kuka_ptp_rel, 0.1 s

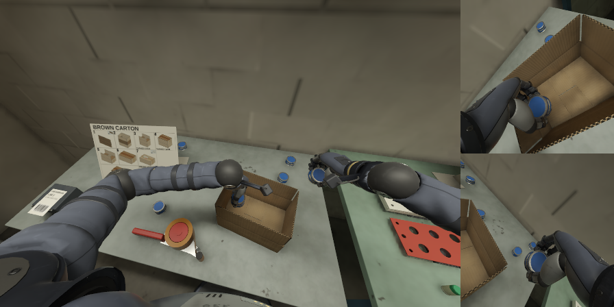R joints 55 72 -64 133 42 -60 53, 480 -228 1056, 17 5 -99, 95 25 17, 47, tips 15 16 124, 21 75 125, 4 79 126, -13 71 122, -27 73 109. L joints 53 26 -75 119 39 -95 66, 408 26 949, -25 7 -96, -93 25 26, 48, tips 15 -17 124, 21 -80 125, 4 -80 125, -13 -73 122, -28 -75 109. Torso joints 784. Base. Head 9 47. Camera 129 13 1495, 67 11 -73, 16 -99 0

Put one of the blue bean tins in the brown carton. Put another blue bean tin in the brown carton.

R: PTP_REL {A1 -0.07, A2 -0.02, A3 -0.04, A4 -0.04, A5 -0.10, A6 0.07, A7 0.02}
R: GRIP(31.8)
L: PTP_REL {A1 -1.08, A2 0.08, A3 -1.92, A4 -1.96, A5 -1.88, A6 2.85, A7 0.14}
L: GRIP(32.9)
